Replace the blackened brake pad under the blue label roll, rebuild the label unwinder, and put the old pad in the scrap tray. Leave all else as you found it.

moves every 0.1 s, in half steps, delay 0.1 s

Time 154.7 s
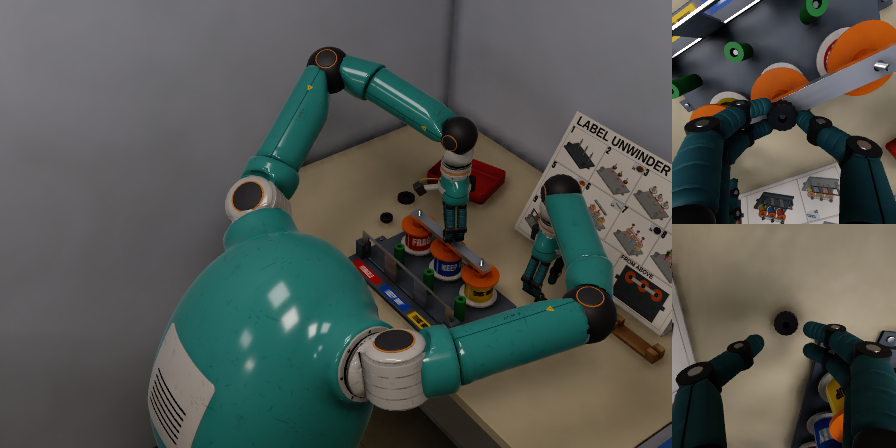C538 R594798574500600500427500432037t500472645i512526646m488526646e590745498 L549779598500600500504500600020t500519645i512481646m488483646e487708638

L499498498500618500500t500474487i500521492m500520492
L498498499500620500500
L498500499499620502500e502516509
L498500499499620502500t500475488i500520492
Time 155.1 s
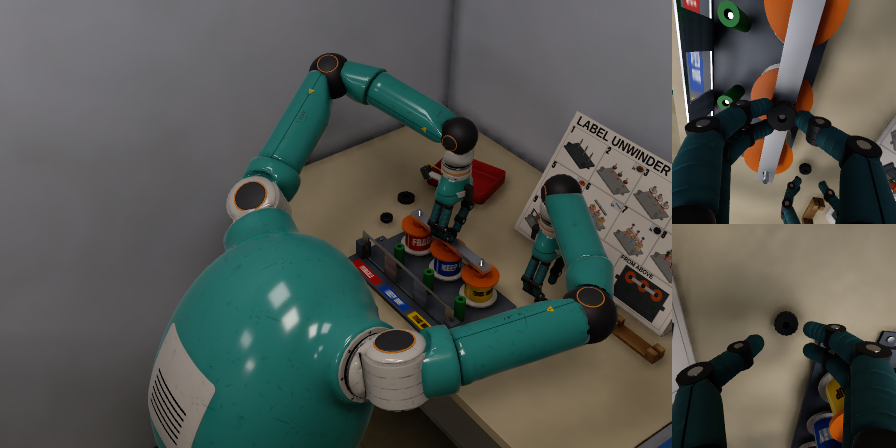C538 R594798574500600500427500432037t500472645i512526646m488526646e590745498 L549779597501600500580500561019t500519644i512481646m488483646e488713640

L498498501500618500500m500519492
L498498501500618500500m500518493e500516508
L498500501500620500500
L499500502500620500500
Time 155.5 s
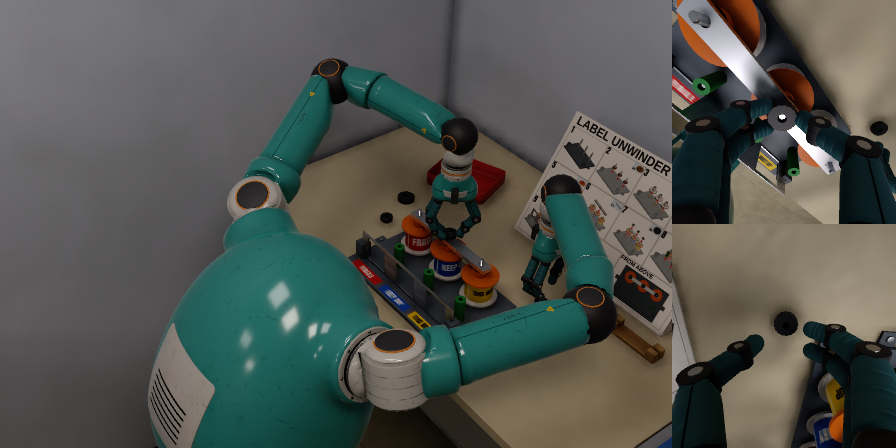C538 R594798574500600500427500432037t500472645i512526646m488526646e590744498 L549779597500600500597500477019t500519645i512481646m488483646e489716641

L499498504500618500500e503516505
L501500504500618500500t500476489i500519493
L501498504500620500500
L501498502500620500500e503512503
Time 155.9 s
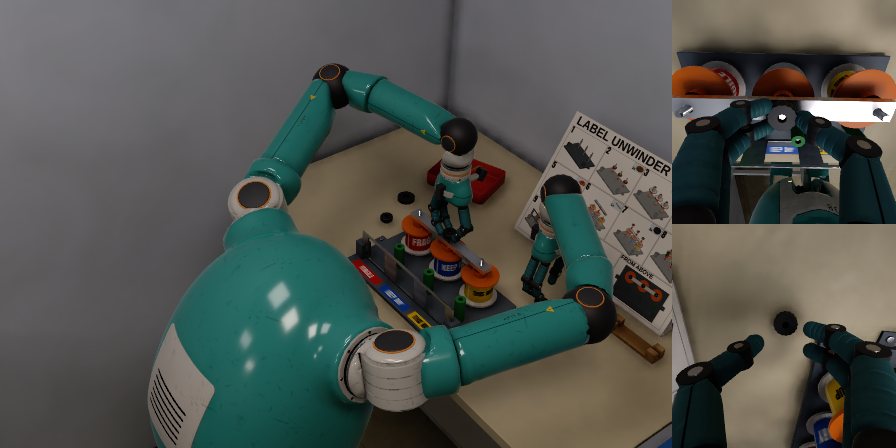C538 R594798574500600500427500432037t500472645i512526646m488526646e590745498 L549780597500600500543500410019t500519645i512481646m488483646e490720643

L503500503500620500500
L503500503500620500500
L504498501500620500500e506514502
L504500501500618500500t500477489i500518493m500517493
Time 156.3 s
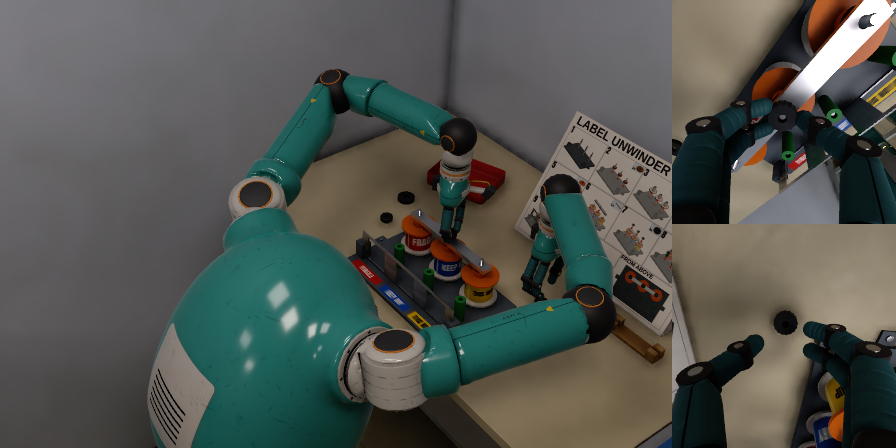C538 R594798574500600500427500432037t500472645i512526646m488526646e590745498 L548780597500600500456500410019t500519645i512482646m488483646e490724644

L504498501498618499500m500516494
L504498499498618499500t500477490e503514503
L504500499500620500500t500482493i500513496m500512496
L505500497500620500500t500494498i500505499m500504499
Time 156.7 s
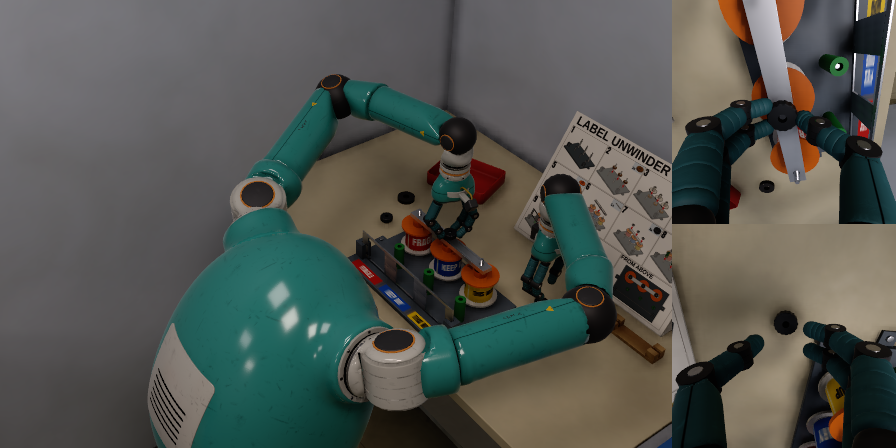C538 R594798574500600500427500432037t500472645i512526646m488526646e590744498 L548780598500600500403500476019t500519645i512482646m488483646e491727644

L505500497500612500500t500501500i500499500m500499500e506510500
L503500497500570500500t500502500i500498500m500498500
L501500496500526500500t500502500i500496500m500496500
Lt500502499i500495500m500496500
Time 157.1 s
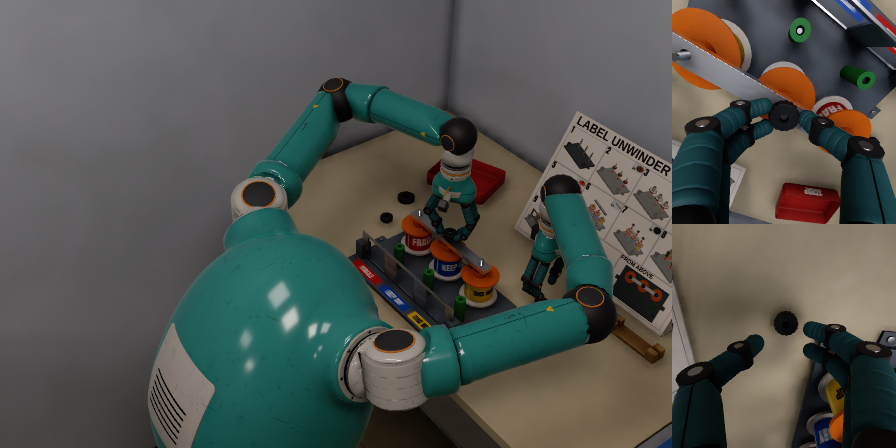C538 R594798574500600500427500432037t500472645i512526646m488526646e590745498 L549780598500600500412500548024t500522645i512480646m488482646e492729645

Lt500502499i500497500
L502500501500498500500
L502500501500464500500
L500500500500416500500
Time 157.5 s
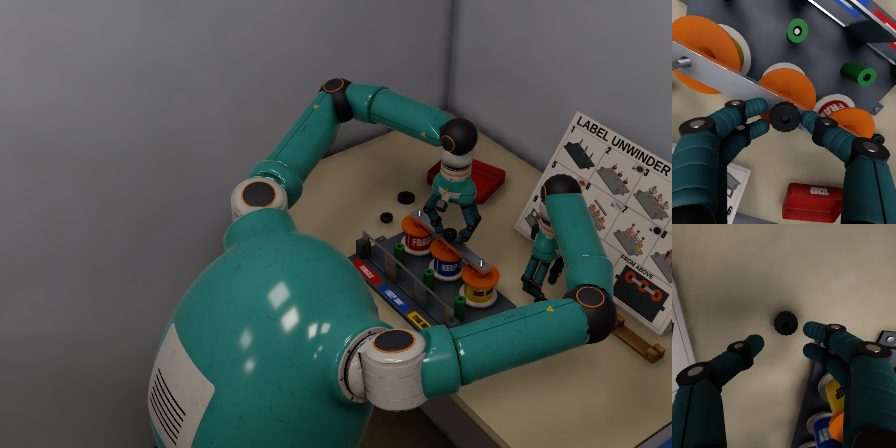C538 R594798574500600500427500432037t500472645i512526646m488526646e590745498 L549780597500600500413500550030t500525645i512477646m488478646e492729645

L500500500500388500500e496486501
L500500500500382500500m500498500
L500498500501382498500i500499500
L500502500501380498500m500498500e492482498
